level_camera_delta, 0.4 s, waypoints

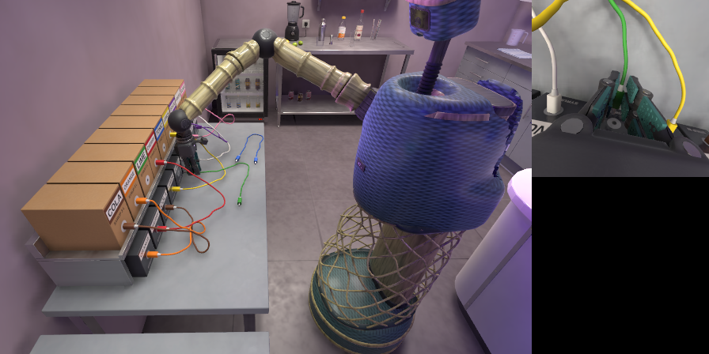R -304 724 989, 9 100 0, 1 0 -100, 15. Base. Camera 1637, 0 61 79, 100 -1 0

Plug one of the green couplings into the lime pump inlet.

R497500498500500500485 B500500500
